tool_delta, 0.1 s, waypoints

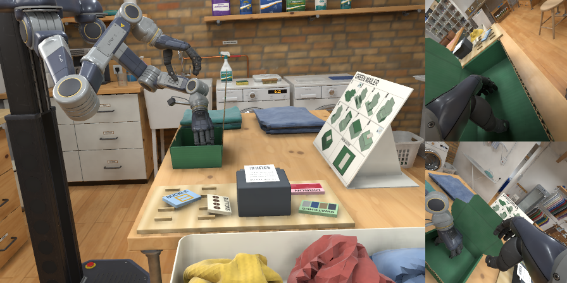R -94 121 1195, 22 97 6, 94 -23 24, 50, tips 15 14 124, 21 79 125, 3 79 125, -13 80 121, -27 82 109. L -69 407 1302, 1 100 -1, -11 1 99, 75, tips 16 -1 124, 21 -90 125, 4 -91 125, -12 -92 121, -28 -94 108. Base. Camera 1283, -1 28 96, 100 5 0

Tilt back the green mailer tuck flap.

R505512493500497510501t500499499i500500500m500500500r500500500l500500500 L501503514498500500497t499498501i500499500m500500501r500501500l500501500 B500500500
